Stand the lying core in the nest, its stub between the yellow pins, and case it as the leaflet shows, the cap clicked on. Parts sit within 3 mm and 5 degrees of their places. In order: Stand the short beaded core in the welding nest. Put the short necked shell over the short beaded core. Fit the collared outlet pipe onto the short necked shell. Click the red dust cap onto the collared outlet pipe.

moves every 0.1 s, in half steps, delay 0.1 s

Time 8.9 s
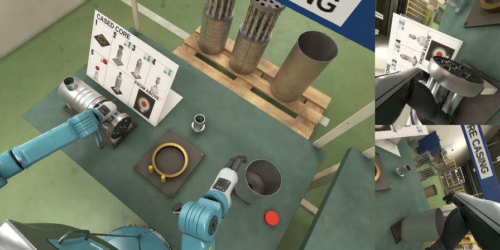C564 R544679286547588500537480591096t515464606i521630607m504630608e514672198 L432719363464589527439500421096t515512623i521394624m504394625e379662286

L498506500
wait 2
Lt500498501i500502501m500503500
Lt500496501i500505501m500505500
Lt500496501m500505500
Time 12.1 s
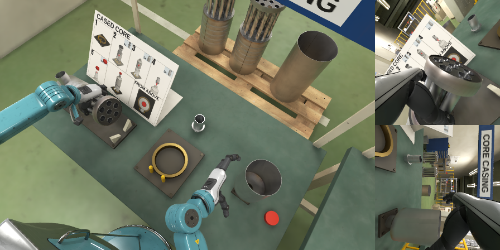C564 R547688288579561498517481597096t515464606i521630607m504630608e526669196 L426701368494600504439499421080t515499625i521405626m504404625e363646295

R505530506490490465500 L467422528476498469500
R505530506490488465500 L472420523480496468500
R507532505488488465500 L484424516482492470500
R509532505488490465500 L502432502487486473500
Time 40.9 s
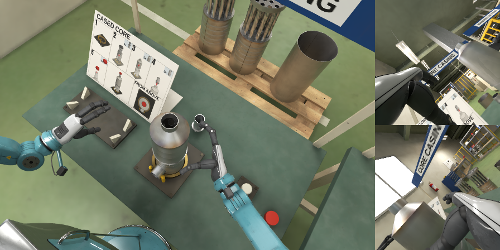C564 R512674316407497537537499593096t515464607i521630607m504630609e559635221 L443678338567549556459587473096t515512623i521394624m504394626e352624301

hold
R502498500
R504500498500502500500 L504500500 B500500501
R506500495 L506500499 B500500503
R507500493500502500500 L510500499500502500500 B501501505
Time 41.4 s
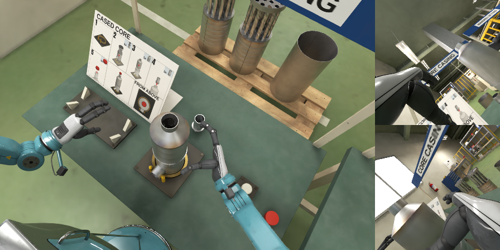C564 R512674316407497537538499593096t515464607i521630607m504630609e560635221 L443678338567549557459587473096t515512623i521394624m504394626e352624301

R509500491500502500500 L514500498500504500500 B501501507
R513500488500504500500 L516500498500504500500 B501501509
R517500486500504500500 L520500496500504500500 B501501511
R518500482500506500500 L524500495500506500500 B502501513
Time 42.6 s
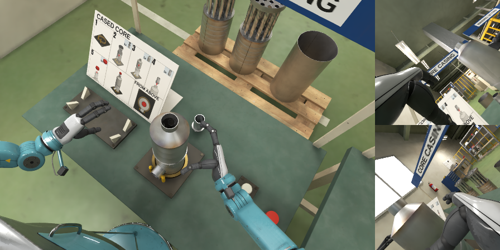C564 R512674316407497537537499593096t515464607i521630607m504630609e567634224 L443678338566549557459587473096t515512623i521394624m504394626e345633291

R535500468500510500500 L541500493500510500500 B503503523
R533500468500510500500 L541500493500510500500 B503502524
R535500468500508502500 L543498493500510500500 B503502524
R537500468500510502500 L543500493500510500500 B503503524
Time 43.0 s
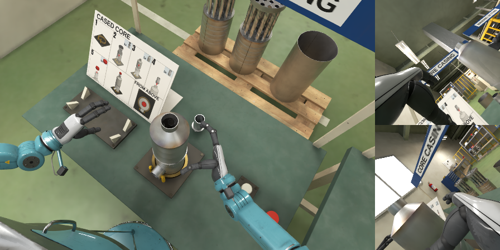C564 R512674316407497538538499593096t515464607i521630607m504630609e570634226 L443678338566549557459587473096t515512623i521394624m504394626e343637287

R535500468500510500500 L543500493500510500500 B503503524
R533500468500510500500 L541500493500510500500 B503503524
R535500468500508500500 L541500493500510500500 B503502523
R535500468502508500500e515488470 L541500493500510500500 B503502523
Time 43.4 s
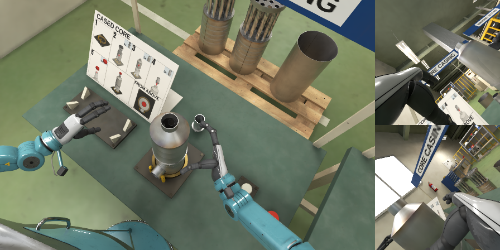C564 R512674316407497538538499593096t515464607i521630607m504630609e573632228 L443678338566549557459587473096t515512623i521394624m504394626e342641282

R533500470502510500500 L542500495500510500500 B503502523
R531500470500510500500 L540500495500510500500 B503503522
R529500472500508500500 L536500494500508500500 B503502521
R529500474500508500500 L534500494500508500500 B503502519
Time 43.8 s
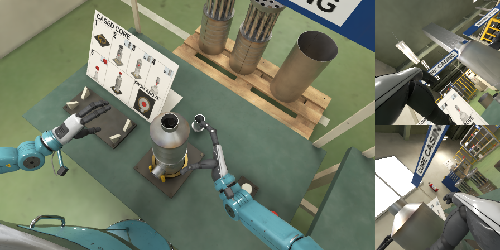C564 R512674316407497538538499593096t515464607i521630607m504630609e574630232 L443678339567549557459587473096t515512623i521394624m504394626e342645279

R527500475500508500500 L534500494498508500500 B502502518
R525500475500506502500 L532498496500508500500 B502502517
R522498479500506502500 L528500495500506500500 B502502516
R520500482500506500500 L526500497500506500500 B502502514
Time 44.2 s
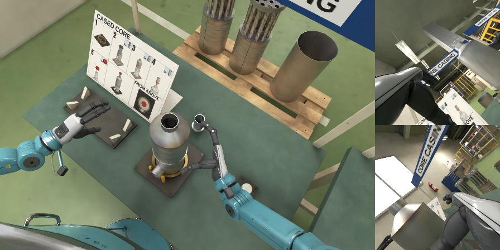C564 R512674316407497537537499593096t515464607i521630607m504630609e575629234 L443677338566549557459587473096t515512623i522394624m504394626e342647277

R518500484500504500500 L524500497500506500500 B502501513
R516500484500504500500 L520500496 B501501511
R513502486500504500500 L516500498500504500500 B501501509
R511500491 L512500499 B501501507
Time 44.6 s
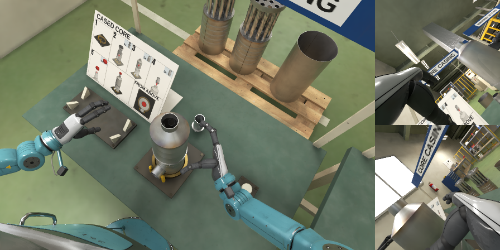C564 R512674316407497537537499593096t515464607i521630607m504630609e576628236 L443678339566549557459587473096t515512623i521394624m504394626e342648276

R507500495500502500500 L508500499500502500500 B501500505
R506500495 L506500499 B501500503
hold
hold
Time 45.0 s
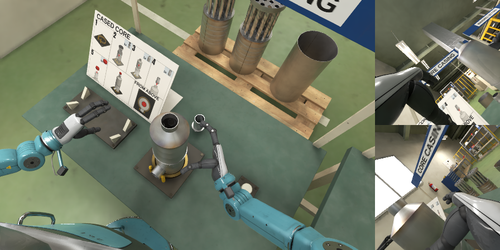C564 R512674316407497537537499593096t515464607i521630607m504630609e576627237 L443678339566549557459587473096t515512623i521394624m504394626e342649275

L500500500
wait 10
R500498500 L500498500
Re506502495 Le496508498
Re509508493 L500498500e492516499
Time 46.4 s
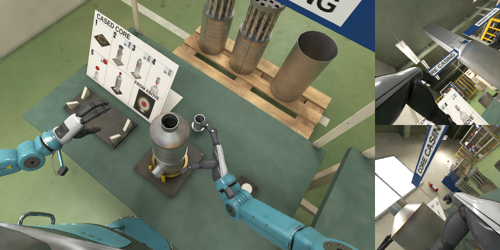C564 R512674316407497537537499593096t515464607i521630607m504630609e576627237 L443677339566549557459587473096t515512623i521394624m504394626e342649275

Re511512491 Le490524499
Re513512490 Le490526497
Re513514490 L500500500e490528497
R500500500e511512493 L500500500e492526499
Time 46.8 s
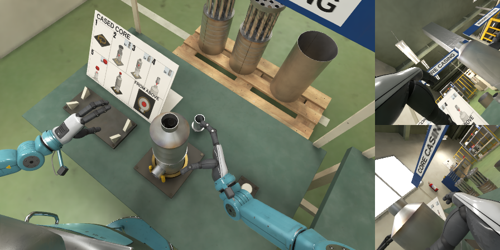C564 R512674316407497537537499593096t515464607i521630607m504630609e579630235 L443677339566549557459587473096t515512623i522394624m504394626e339655275

Re507510495 Le494520499
L500500500
hold
hold
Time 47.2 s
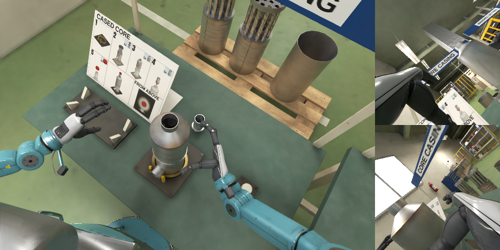C564 R512674316407497537537499593096t515464607i521630607m504630609e580631234 L443677339566549557459587473096t515512623i522394624m504394626e339657274

hold
hold
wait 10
R506502497t500504504i500496504m500496504
R511502495t500510508i500490508m500490508
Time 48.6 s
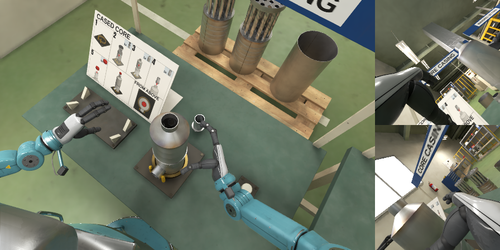C564 R512674316407497537537499593096t515464607i521629607m504630609e580631234 L443677339566549557459587473096t515512623i521394624m504394626e339657275

R523502489t500512510i500488510m500488510
R535500486t500510507i500488509m500488509
R546502483t500507504i500488508m500488508
R553502484502500496500t500504502i500487507m500487506
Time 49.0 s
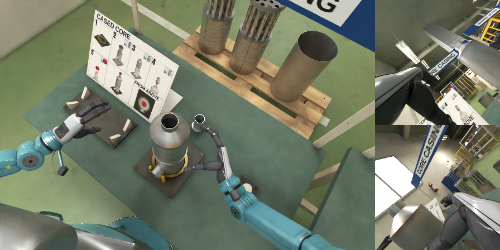C564 R518674314407497537537499593096t515476617i521616618m504617620e581629231 L443677339566549557459587473096t515512623i521394624m504394626e339657275

R551504488503500490500t500504502i500488506m500487504
R544504497502498486500t500504502i500489504m500488502
R533506510504498479500t500506504i500490502m500491501
R522506520507498473500t500508504i500491501m500489501
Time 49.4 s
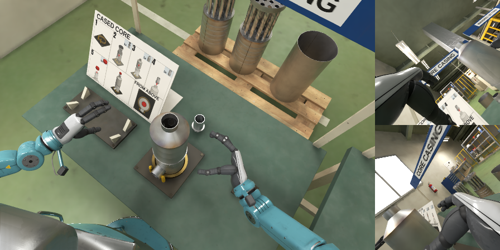C564 R527675312407502537537495593096t515481619i521604625m504602625e582626228 L443677339566549557459587473096t515512623i521394624m504394626e339657275

R515506526508498467500t500509504i500489500m500487500
R512508531508498463500t500513503i500489500m500488500
R510510533508500463500t500511502i500489500m500495500
R508508535508500463500t500510500i500496500m500495500
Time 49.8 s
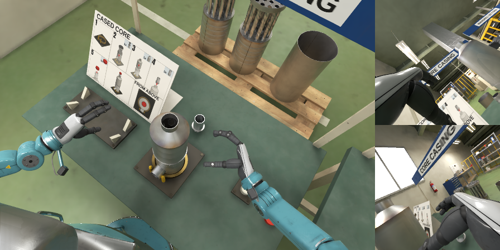C564 R531677317409521536533483593082t515491624i521590626m504588625e582625229 L443677339566549557459587473096t515512623i522394624m504394626e339657275

R508508533508498463500t500510500i500497500
R508508533508498463500t500510500
R508508533510498463500t500502500i500498500
R508508531508498463500t500510500i500491499m500496499
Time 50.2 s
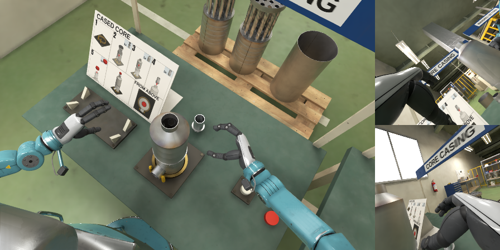C564 R533680324417542537525469592064t515505625i521584626m504583625e582625232 L443677339566549557459587473096t515512623i522394624m504394626e339657275

R508508531508498463500t500502500i500499500m501500500
R506510532508498463500t500503500i500502500m500501500
R506510534508498463500
R508510533508498463500t500501500
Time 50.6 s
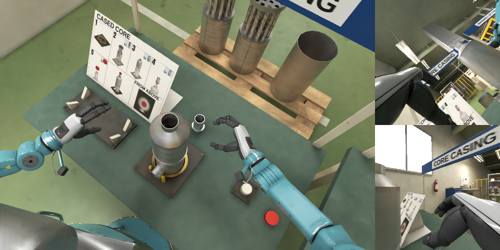C564 R535683332433562539512457589057t515510625i521582625m504583625e581626235 L443677339566549557459587473096t515512623i522394624m504394626e339657275

R508510533508498463500
R508510531508498463500
R506510532510498465500e493516513
R504512532508498465500e491524511
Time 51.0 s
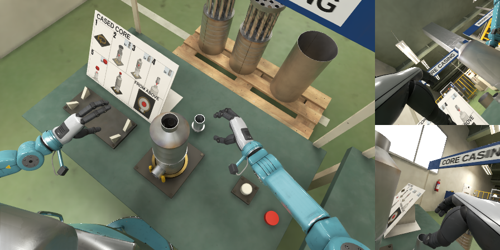C564 R537686339451576543498450587057t515510625i521583625m504583625e580628238 L443677339566549557459587473096t515512623i521394624m504394626e339657275

R502514532504498465500e489526513
R500516532500496466500
R494520533494494468500
R486524534489492473500
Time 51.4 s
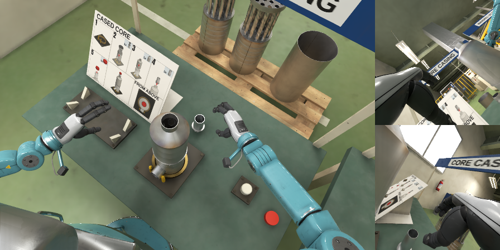C564 R538689344467584544485450585057t515510625i521583625m504583625e578632241 L443677339566549557459587473096t515512623i521394624m504394626e339657275

R478530535481490476500
R472534535475488477500e479468583
R472536533471488479500
R472536533471488479500
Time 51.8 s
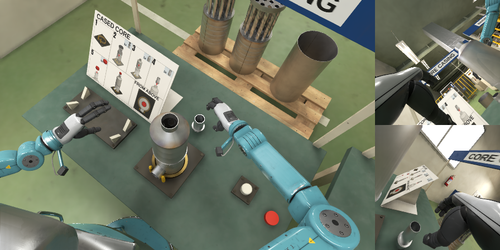C564 R533696352482594528469467589057t515510625i521583625m504583625e573627260 L443678339566549557459587473096t515512623i521394624m504394626e339657274

R474532533471488479500
R473532531474488481500
R477528527478490484500
R480522520482492486500
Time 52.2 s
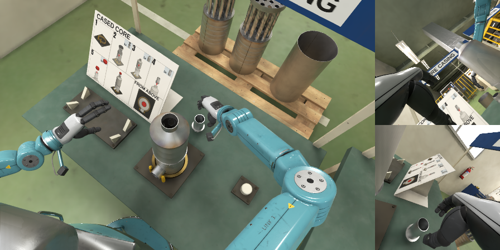C564 R528704358494599508458490590057t515510625i521583625m504583625e563624275 L443678339566549557459587473096t515512623i521394624m504394626e339657274

R485514514487494489500
R491508509
R496506504498500498500
hold
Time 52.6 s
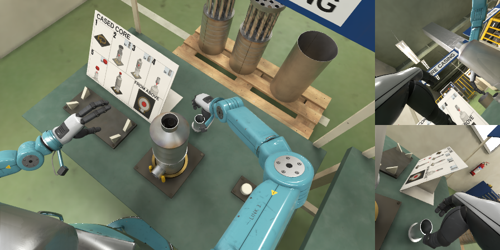C564 R526706360500600500455500589057t515510625i521583625m504583625e559625279 L443677339566549557459587473096t515512623i521394624m504394626e339657275

hold
hold
hold
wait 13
R500504500
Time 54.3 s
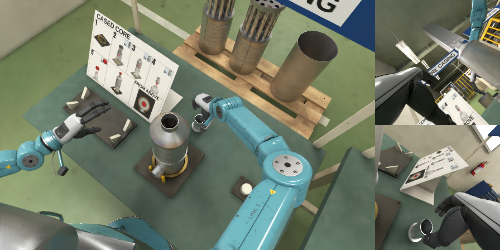C564 R526707360500600500455500589057t515510625i521583625m504583625e558625279 L443677339566549557459587473096t515512623i521394624m504394626e339657275

R500512500
R500522500
R500530502
R500538500
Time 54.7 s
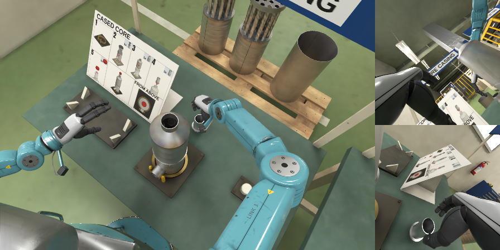C564 R526710360500600500455500589057t515510625i521583625m504583625e558627279 L443677339566549557459587473096t515512623i521394624m504394626e339657275

R500540500
R500538500
R500532502
R500524500
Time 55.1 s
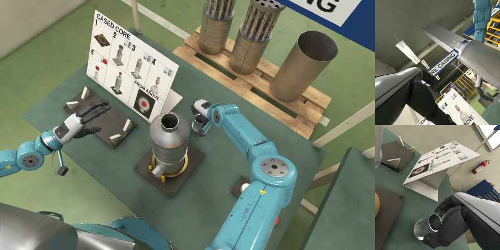C564 R526718360500600500455500589057t515510625i521583625m504583625e554634280 L443677339566549557459587473096t515512623i521394624m504394626e339657275

R500518500
R500510500
R500508500
hold
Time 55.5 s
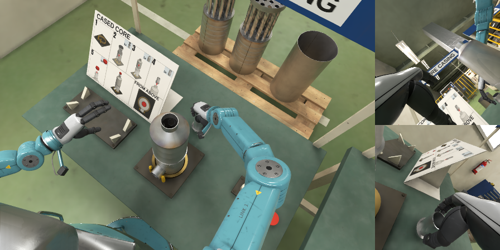C564 R526721360500600500455500589057t515510625i521583625m504583625e552636280 L443677339566549557459587473096t515512623i521394624m504394626e339657275

hold
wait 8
Rt500504500i500495500m500495500
hold
Rt500504500i500495500m500495500
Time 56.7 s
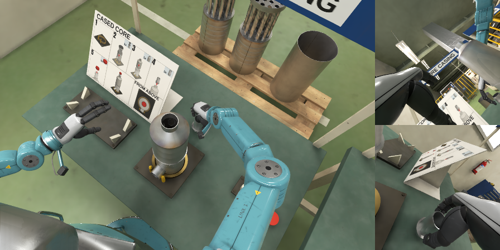C564 R526721360500600500455500589054t515512625i521581625m504581625e552636280 L443677339566549557459587473096t515512623i521394624m504394626e339657275

Rt500504500i500495500m500495500
Rt500504500i500495500m500495500
Rt500504500i500495500m500495500
Rt500505500i500495500m500495500
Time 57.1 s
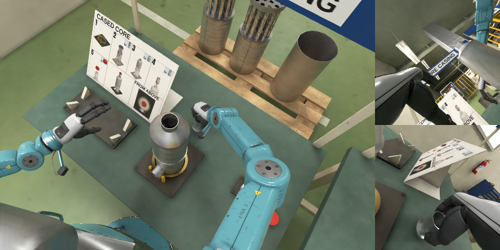C564 R526721360500600500455500589044t515516625i521576626m504576625e552636280 L443677339566549557459587473096t515512623i521394624m504394626e339657275

Rt500505500i500499500m500495500
Rt500505500m500495500
Rt500504499i500496499m500499500
Rt500511497i500490498m500497498
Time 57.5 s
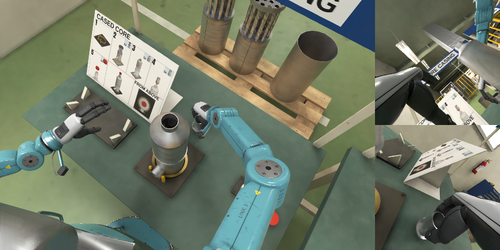C564 R526721360500600500455500589038t516519625i521574626m504572626e552636280 L443677339566549557459587473096t515512623i521394624m504394626e339657275

Rt500514497i500489498m500496498
hold
Rt501514497m500495499
hold
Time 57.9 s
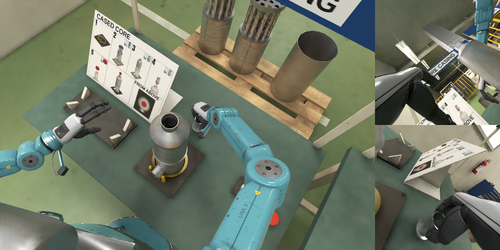C564 R526721360500600500455500589036t515520624i521572625m504571625e552636280 L443677339566549557459587473096t515512623i521394624m504394626e339657275

hold
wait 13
R500490500t502514498i499490498m501495499
R500480500e508478503
R500460498500496500500e518466502
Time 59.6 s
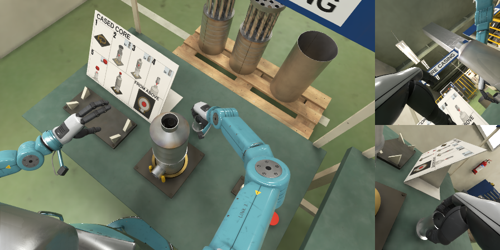C564 R525721360500600500455500589035t515521624i521572625m504571625e553636280 L443677339566549557459587473096t515512623i521394624m504394626e339657275

R498442496500494500500e526458497
R495422493500488500500t502516496i499489497m500495498e533450492
R493406491498484500500t502518496i499488497m500494498
R490394487498478500500t502520495i499486497
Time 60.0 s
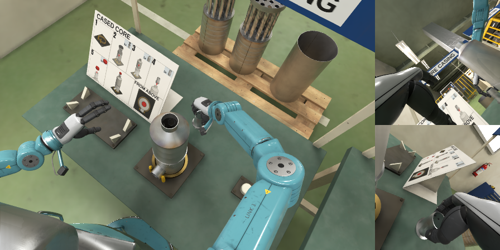C564 R525710360500600501451500587035t516520625i521571625m504571625e558627279 L443677339566549557459587473096t515512623i522394624m504394626e339657275

R486388485500472500500
R486388483500470500500
R486390483498470500500e517454488
R488390483498470502500e513454490
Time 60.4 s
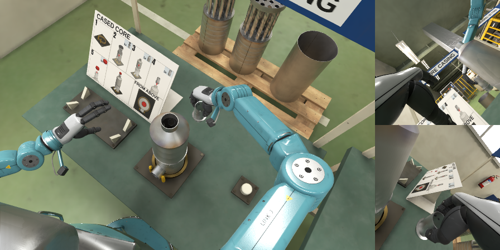C564 R523687357501600501436500577035t516521624i521571625m504571625e564617276 L443677339566549557459587473096t515512623i522394624m504394626e339657275

R486388483498470502500e507456495
R486388483498470500500e504460496
R486388483500470500500e500462500
R484392480500470500500e498460500
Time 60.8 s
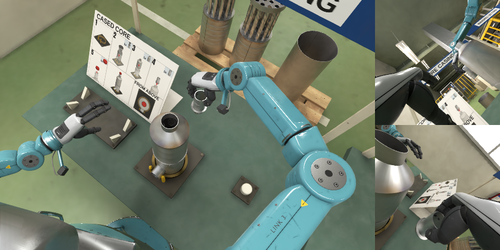C564 R520664353500600500421500562035t516521624i521571625m504571625e566608274 L443677339566549557459587473096t515512623i521394624m504394626e339657275

R481394476498472500500e494458503
R474398469498474500500e494458501
R469406461498476502500e498464496
R462416452500480502500t500520496m501494498e501462492
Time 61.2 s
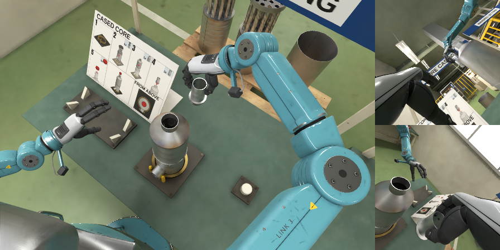C564 R515640347500600500410500543035t516521624i521571625m504571625e565598274 L443677339566549557459587473096t515512623i521394624m504394626e339657275

R457426445500484500500
R455438439500486500500
R455456439498488500500
R457474443498490500500
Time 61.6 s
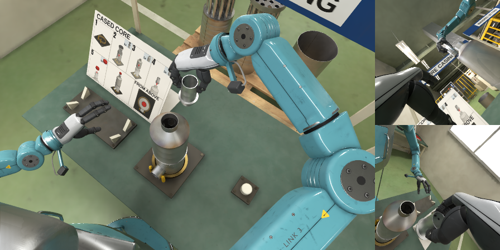C564 R507626335500600501405500532035t515520625i521571625m504571625e567592270 L443677339566549557459587473096t515512623i521394624m504394626e339657275

R460490448498492500500
R467500458498494502500
R474504467500496502500
R483504478500496500500
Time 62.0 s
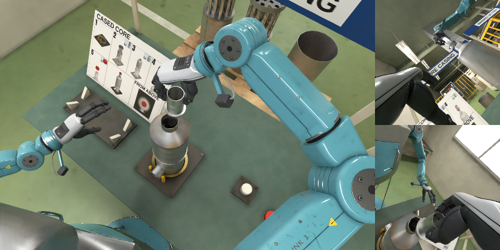C564 R499624325500600500404500527035t515520625i521571625m504571625e568592268 L443677339566549557459587473096t515512623i521394624m504394626e339657275

R490504487
R495502494
R498500498
hold
